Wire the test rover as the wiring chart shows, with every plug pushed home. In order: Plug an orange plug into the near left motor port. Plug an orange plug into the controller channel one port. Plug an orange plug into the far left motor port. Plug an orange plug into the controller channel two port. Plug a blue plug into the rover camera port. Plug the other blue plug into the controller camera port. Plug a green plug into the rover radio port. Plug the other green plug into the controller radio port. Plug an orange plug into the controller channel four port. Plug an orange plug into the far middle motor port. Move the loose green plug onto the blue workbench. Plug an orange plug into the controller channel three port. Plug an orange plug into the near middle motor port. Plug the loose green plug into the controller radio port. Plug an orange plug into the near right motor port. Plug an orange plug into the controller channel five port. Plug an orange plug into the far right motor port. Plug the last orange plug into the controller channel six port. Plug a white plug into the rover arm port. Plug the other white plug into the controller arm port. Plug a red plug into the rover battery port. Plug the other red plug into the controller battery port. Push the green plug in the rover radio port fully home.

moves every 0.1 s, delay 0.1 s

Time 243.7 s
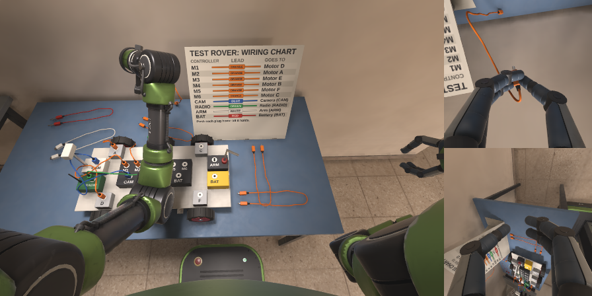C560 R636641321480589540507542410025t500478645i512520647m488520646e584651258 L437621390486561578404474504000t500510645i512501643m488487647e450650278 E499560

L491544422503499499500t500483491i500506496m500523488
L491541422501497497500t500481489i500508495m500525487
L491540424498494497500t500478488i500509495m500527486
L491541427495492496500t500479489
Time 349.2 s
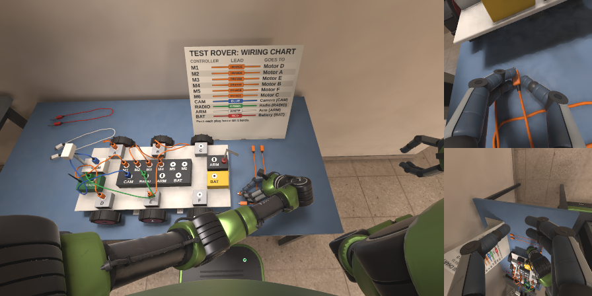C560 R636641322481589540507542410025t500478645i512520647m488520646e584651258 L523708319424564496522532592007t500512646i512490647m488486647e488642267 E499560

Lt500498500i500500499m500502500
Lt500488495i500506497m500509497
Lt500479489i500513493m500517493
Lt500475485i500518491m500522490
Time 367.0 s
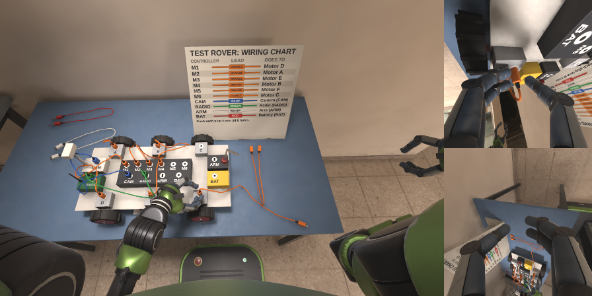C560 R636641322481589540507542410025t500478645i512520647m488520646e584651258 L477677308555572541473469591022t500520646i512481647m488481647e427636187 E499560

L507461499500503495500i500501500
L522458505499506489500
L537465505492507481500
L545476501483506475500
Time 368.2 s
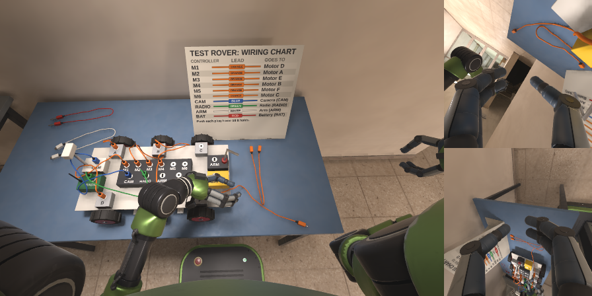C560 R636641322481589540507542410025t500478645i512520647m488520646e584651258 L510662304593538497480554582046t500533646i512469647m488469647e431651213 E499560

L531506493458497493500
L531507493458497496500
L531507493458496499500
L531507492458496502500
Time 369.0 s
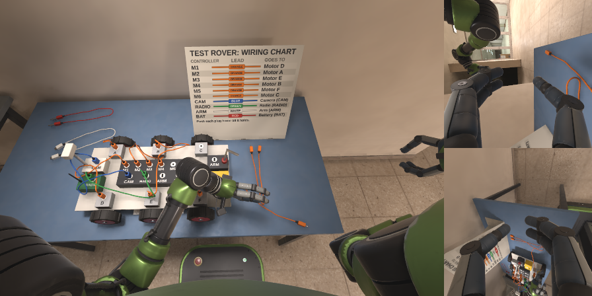C560 R636641322481589540507542410025t500478645i512520647m488520646e584651258 L530667299595525480477597508050t500534646i512467647m488467647e438656235 E499560

L540516489461492516500
L544519489463491518500
L550522487465490521500
L554526486466489523500
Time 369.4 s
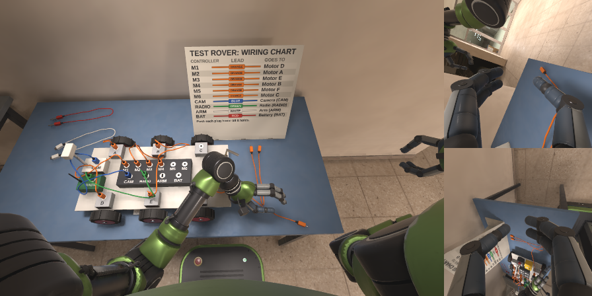C560 R636641322481589540507542410025t500478645i512520647m488520646e584651258 L546673295591533476460582460050t500534646i512467647m488467647e448657250 E499560

L558532486468488525500
L558538486470487526500
L551541488475490525500
L539540490481494521500
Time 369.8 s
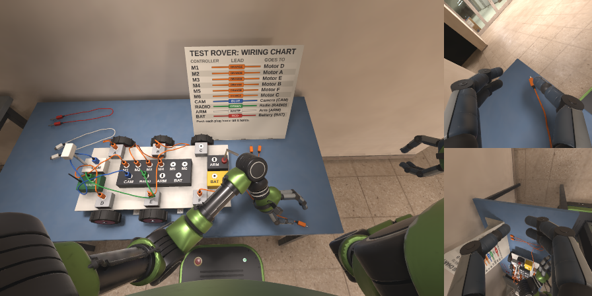C560 R636641322481589540507542410025t500478645i512520647m488520646e584651258 L564685291583549473448550431050t500534646i512467647m488467647e462653261 E499560

L523533494487497515500
L511523497492499510500
L504513498
L501507499
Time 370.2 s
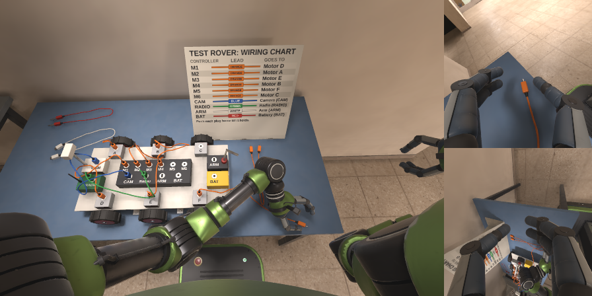C560 R636641322481589540507542410025t500478645i512520647m488520646e584651258 L570695289576557469444533424050t500534646i512467647m488467647e470650266 E499560

L499503499500500501500
L499501499
hold
hold
hold
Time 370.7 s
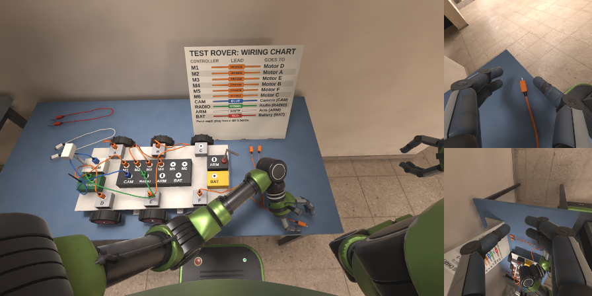C560 R636641322480589540507542410025t500478645i512520647m488520646e584651258 L570695289575558469443533424050t500534646i512467647m488467647e471650266 E499560

L498505498t500491500i500509500m500508500
L498512498t500487500i500512500m500512500
L498519497501501499500t500488500i500512500m500512500
L499523498t500496498i500504499m500503499
L499523498t500487495i500510497m500510497
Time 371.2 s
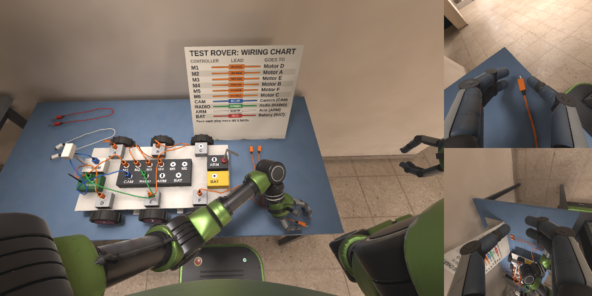C560 R636641322481589540507542410025t500478645i512520647m488520646e584651258 L570700288576557468443533425027t500522646i512479647m488478647e471650266 E499560

L499522498t500496499i500503499m500503499
L499517499t500489497i500508498m500509498
L499512499t500486494i500512496m500512496
L499507500t500505502i500497501m500498501
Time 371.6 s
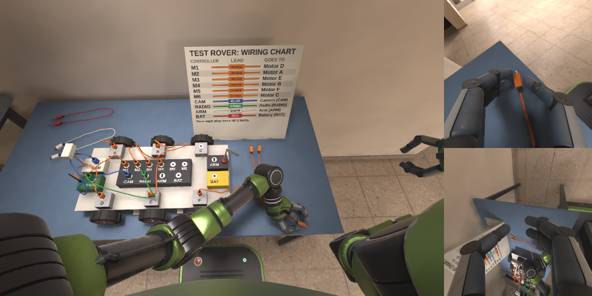C560 R636641322481589540507542410025t500478645i512520647m488520646e584651258 L570707288576557468443534425007t500511642i512487644m488486644e472649267 E499560

L498504499m500494503
L498503499t500515506m500492504
Lt500507503m500496502
Lt500503501m500499500
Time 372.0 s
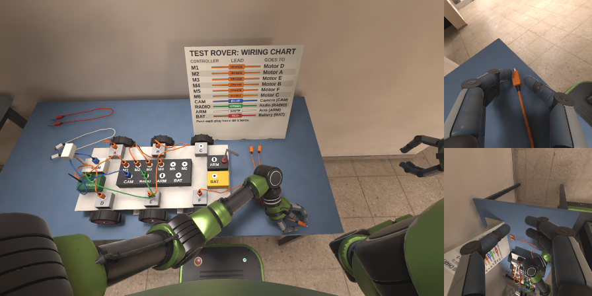C560 R636641322481589540507542410025t500478645i512520647m488520646e584651258 L570708288576557468443534425021t500519645i512481646m488480647e472649267 E499560

Lt500496501i500504501m500506500
Lt500496500
Lt500495500
Lt500495500i500506500m500507500
Lt500495500i500506499m500507499
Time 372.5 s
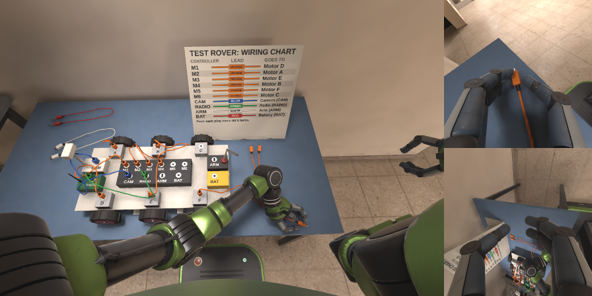C560 R636641322480589540507542410025t500478645i512520647m488520646e584651258 L570708288576557468443534425013t500515645i512485647m488485647e472649267 E499560

Lt500495500i500506499m500507499
Lt500501500i500505500m500501499
Lt500501499i500505500
Li500504500
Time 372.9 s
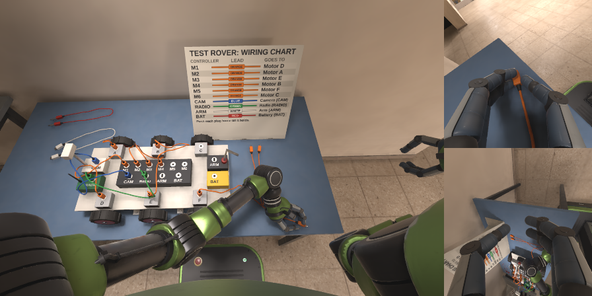C560 R636641322481589540507542410025t500478645i512520647m488520646e584651258 L570708288576557468443534425007t500514646i512491647m488487648e472649267 E499560

Lt500497499i500500499m500503499
Lt500487495i500506496m500510496
Lt500478490i500513493m500518493
Lt500474486i500518491m500523489
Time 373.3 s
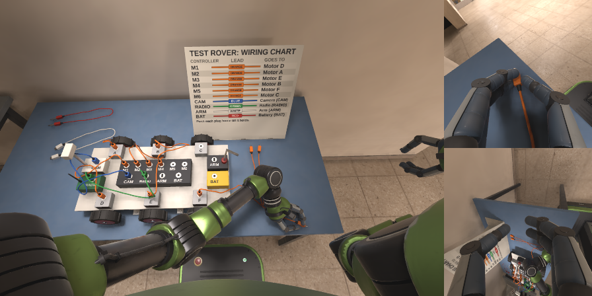C560 R636641322481589540507542410025t500478645i512520647m488520646e584651258 L570708288576557468443534425002t500511645i512495644m488487647e472649267 E499560

Lt500478487i500513493m500525487
L500496500t500480489i500510495m500528486
L500493500t500481490
L500488499
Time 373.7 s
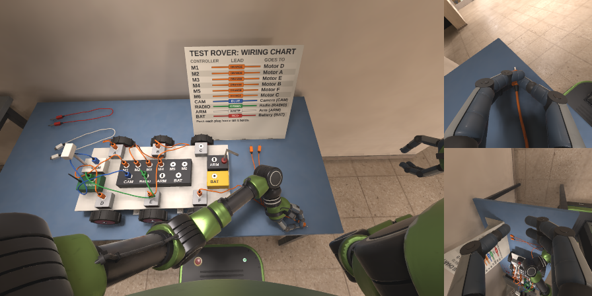C560 R636641322481589540507542410025t500478645i512520647m488520646e584651258 L570708288576557468443534425000t500507643i512502642m488486648e472649267 E499560

L499483499
L498479498
L498477499
L498481499
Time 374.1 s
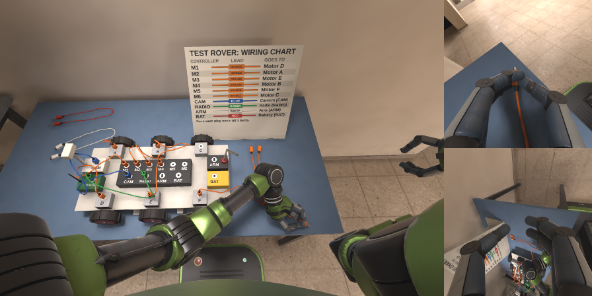C560 R636641322480589540507542410025t500478645i512520647m488520646e584651258 L570703288576557469443534425000t500507643i512502642m488486648e471650266 E499560

L498488499
hold
Lt500482490m500529485
hold
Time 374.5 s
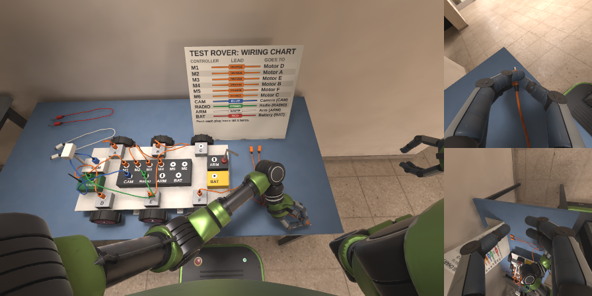C560 R636641322480589540507542410025t500478645i512520647m488520646e584651258 L570699288576557469443534425000t500507643i512502642m488486648e470650266 E499560

hold
L499484498504500496500
L499468498507500491500
L497447498512499486500
L494434499514499482500
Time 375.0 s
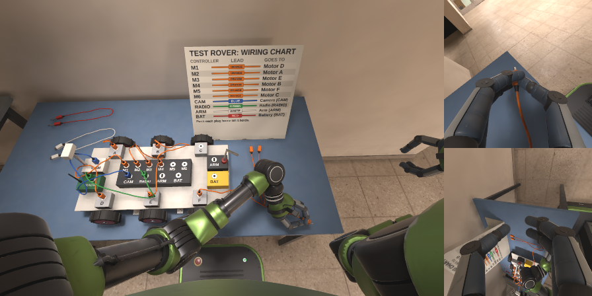C560 R636641322480589540507542410025t500478645i512520647m488520646e584651258 L570691288580554472446542427000t500507643i512502642m488486648e467652263 E499560

L491424501516498480500
L488419503517498479500
L482418506519500479500t500482491m500530484
L475420510521502480500
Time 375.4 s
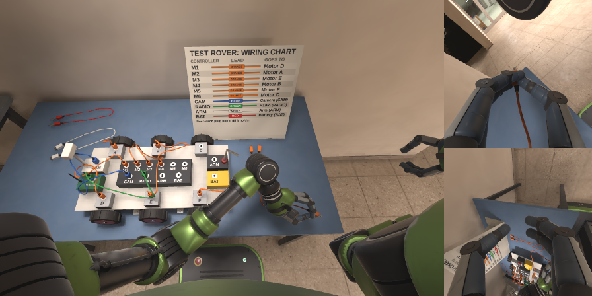C560 R636641322480589540507542410025t500478645i512520647m488520646e584651258 L568669289589541481457563435000t500507643i512502642m488486648e461654258 E499560

L463428515525504481500
L450438520529504484500
L437458524531505488500
L428477528533505492500
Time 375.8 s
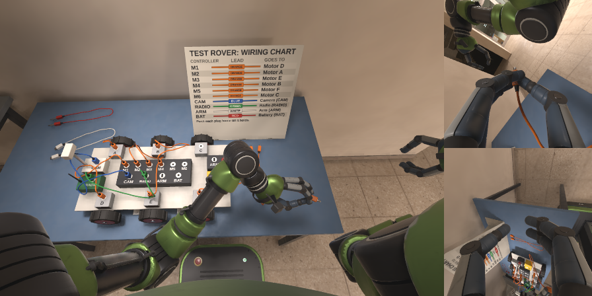C560 R636641322480589540507542410025t500478645i512520647m488520646e584651258 L553644296596526488471588461000t500508643i512502642m488486648e453656254 E499560

L423496529533506497500
L421507529534506500500
L422514529536506503500
L424516528539505504500
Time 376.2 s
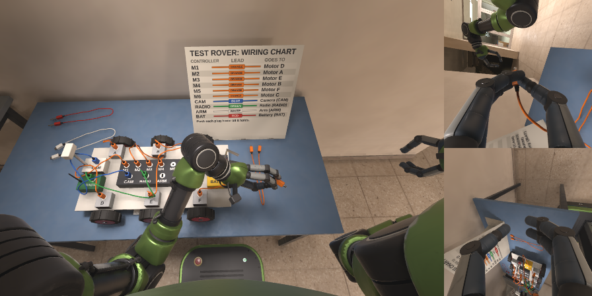C560 R636641322480589540507542410025t500478645i512520647m488520646e584651258 L532644305596527491473596493000t500508643i512502642m488486648e446657249 E499560

L429516525541505506500t500483491m500530483
L434515521541504508500
L440514520541504511500
L444513520541503514500
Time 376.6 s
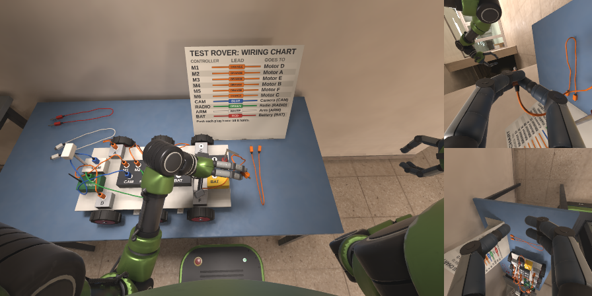C560 R636641322480589540507542410025t500478645i512520647m488520646e584651258 L510649313594534499468588536000t500508643i512503642m488486647e441657237 E499560

L446513520540502517500
L447513519539502520500
L446513519536501523500
L444513520534500526500
